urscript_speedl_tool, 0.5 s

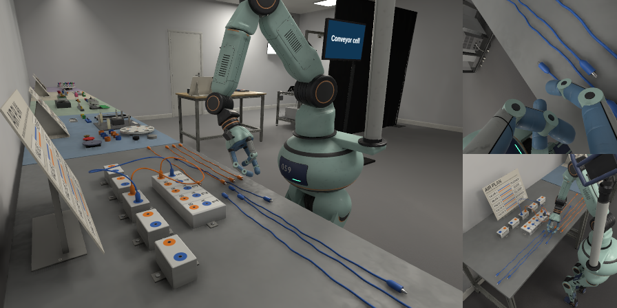R 76 305 814, 46 75 -48, -51 66 54, 26, tips 0 29 103, 15 8 147, -15 9 147. Base. Camera 390, 0 30 95, 100 -1 0

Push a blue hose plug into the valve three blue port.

speedl(in_tool([-0.001, 0.016, 0.074, -0.02, 0.10, 0.10]), a=5)
rq_move(208)
set_thumb([0.000, 0.000, 0.000])
set_index([0.000, 0.000, 0.000])
set_middle([0.000, 0.000, 0.000])
set_base([0.000, 0.000, 0.000])
